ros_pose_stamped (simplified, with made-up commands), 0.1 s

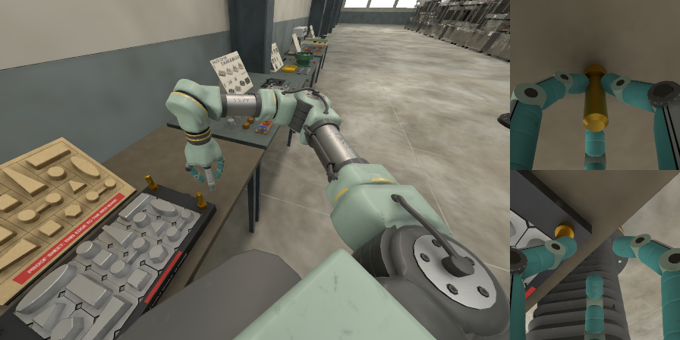R 472 -125 110, 1 0 -100, -66 -75 0, 39, tips 0 -28 146, 24 14 146, -24 14 147. L 445 637 11, 0 0 -100, 77 -64 0, 13, tips 0 15 146, 12 -8 146, -12 -6 145. Base. Camera 96 -41 494, 61 -40 -69, -55 -84 1
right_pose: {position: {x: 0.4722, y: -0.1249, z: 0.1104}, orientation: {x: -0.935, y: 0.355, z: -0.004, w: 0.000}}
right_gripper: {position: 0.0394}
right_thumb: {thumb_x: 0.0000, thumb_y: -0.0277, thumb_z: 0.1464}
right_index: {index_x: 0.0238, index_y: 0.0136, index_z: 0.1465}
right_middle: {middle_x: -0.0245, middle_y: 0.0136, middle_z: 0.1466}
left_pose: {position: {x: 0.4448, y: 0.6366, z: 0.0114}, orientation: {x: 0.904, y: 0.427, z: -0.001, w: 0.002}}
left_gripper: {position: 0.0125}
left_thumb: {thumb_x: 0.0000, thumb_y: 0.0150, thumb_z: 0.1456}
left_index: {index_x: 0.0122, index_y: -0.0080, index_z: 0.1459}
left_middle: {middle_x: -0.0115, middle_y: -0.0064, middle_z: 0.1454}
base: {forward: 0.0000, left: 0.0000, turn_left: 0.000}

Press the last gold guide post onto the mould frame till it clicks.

right_pose: {position: {x: 0.4563, y: -0.1980, z: 0.1103}, orientation: {x: -0.925, y: 0.379, z: -0.004, w: -0.001}}
right_gripper: {position: 0.0406}
right_thumb: {thumb_x: 0.0000, thumb_y: -0.0287, thumb_z: 0.1464}
right_index: {index_x: 0.0237, index_y: 0.0138, index_z: 0.1462}
right_middle: {middle_x: -0.0249, middle_y: 0.0137, middle_z: 0.1468}
left_pose: {position: {x: 0.4371, y: 0.5907, z: 0.0507}, orientation: {x: 0.904, y: 0.427, z: 0.000, w: 0.001}}
left_gripper: {position: 0.0000}
left_thumb: {thumb_x: 0.0000, thumb_y: 0.0040, thumb_z: 0.1407}
left_index: {index_x: -0.0008, index_y: 0.0020, index_z: 0.1379}
left_middle: {middle_x: 0.0015, middle_y: 0.0006, middle_z: 0.1384}
base: {forward: -0.0001, left: 0.0001, turn_left: 0.001}
